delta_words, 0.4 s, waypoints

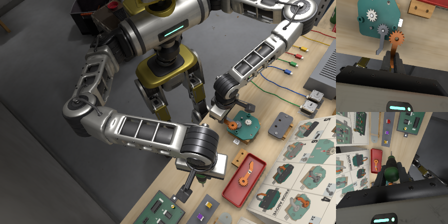R 1 606 151, 0 100 0, -96 0 26, 29. L 94 777 397, 0 100 0, -65 0 -76, 11. Base. Camera 881, -13 86 49, 99 15 0

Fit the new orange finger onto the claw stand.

R right 0 close 29 L right 43 down 22 away 51 tipaway 1 ccw 2 close 11 B500500500
